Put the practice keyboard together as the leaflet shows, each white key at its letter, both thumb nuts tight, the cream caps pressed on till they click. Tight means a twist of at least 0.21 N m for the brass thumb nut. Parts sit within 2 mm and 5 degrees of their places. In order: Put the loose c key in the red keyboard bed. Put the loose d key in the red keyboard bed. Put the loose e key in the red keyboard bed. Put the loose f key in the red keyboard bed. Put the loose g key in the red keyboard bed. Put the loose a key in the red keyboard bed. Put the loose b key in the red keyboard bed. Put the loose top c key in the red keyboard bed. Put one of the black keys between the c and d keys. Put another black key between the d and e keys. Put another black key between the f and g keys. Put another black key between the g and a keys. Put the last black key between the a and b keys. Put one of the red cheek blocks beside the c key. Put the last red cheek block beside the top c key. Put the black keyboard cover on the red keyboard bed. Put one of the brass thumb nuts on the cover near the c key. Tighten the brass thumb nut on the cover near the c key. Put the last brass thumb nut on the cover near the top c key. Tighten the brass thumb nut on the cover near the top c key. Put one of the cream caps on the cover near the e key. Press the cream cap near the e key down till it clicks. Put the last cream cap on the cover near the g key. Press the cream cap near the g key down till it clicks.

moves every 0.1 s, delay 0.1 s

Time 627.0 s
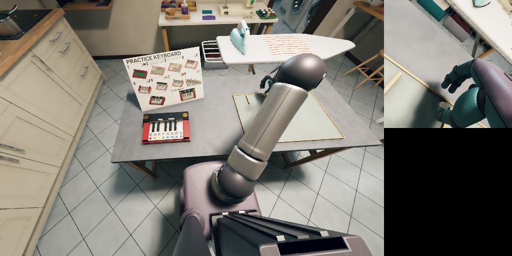C560 R619647408499600498482502598032t515523624i524570625m506570625r490540567l478539560e572559324 E496560

hold
hold
hold
R500500499
hold
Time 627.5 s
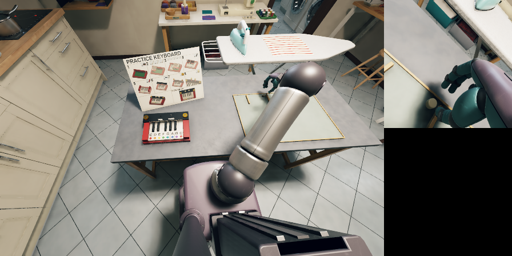C560 R622648409499600499477501597032t515523624i524570625m506570625r490540567l478539560e575562324 E496560

R500506496
R500514493501500499500
R500520493
R500522495
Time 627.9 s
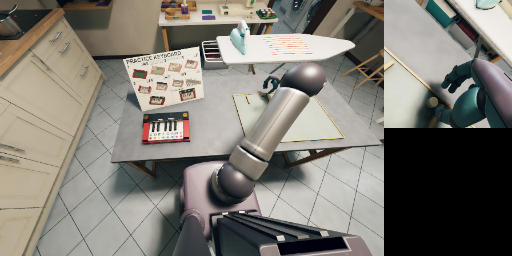C560 R622650407500600500477500597032t515523624i524570625m506570625r490540567l478539560e576563324 E496560

R500522497
R499522499t500505500i500495500m500496500
R499516501i500496500m500497500r500500499
R498509503t501513497i499494498m500495498r500500498l501500499
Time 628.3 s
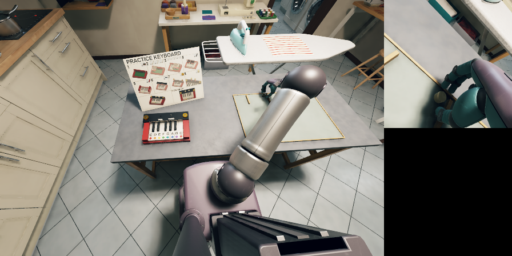C560 R623657407500600500477500597031t515524624i524569625m506570625r490540567l478539560e578565325 E496560

R498503503t500504500i500495500m500496500r500500499l501500500
Rt500502501
Rm500498501r500500501
Rt500502500i500497500m500496500
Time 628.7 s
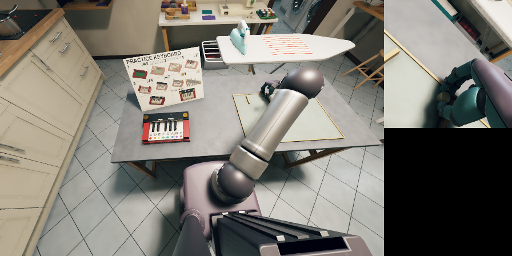C560 R622660408500600500477500597017t515531624i524563625m506564625r490540566l479539559e578566326 E496560

Rt500509498i499495499m500496499r500500499
R500497499t502521493i498490497m500491497r500500497l500500498
R500488499t502526490i498488496m499489495
R500476499t502520492i498490496m499490495r500500497l501500497e492491499
